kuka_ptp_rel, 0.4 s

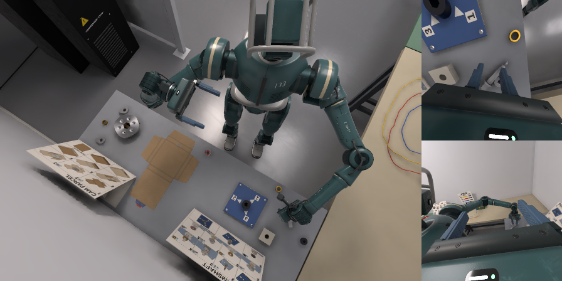R joints 57 47 1 122 -57 70 -5, 333 -150 596, 15 99 -7, 99 -15 -3, 110. L joints 77 40 -95 72 -86 76 -104, 528 251 92, -10 -11 -99, -72 69 -1, 36. Torso joints 508. Base. Camera 619 -20 1304, -25 -13 -96, -28 96 -5

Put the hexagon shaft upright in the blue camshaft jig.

L: PTP_REL {A1 0.39, A2 3.66, A3 -2.44, A4 6.87, A5 -7.38, A6 -2.81, A7 -9.81}
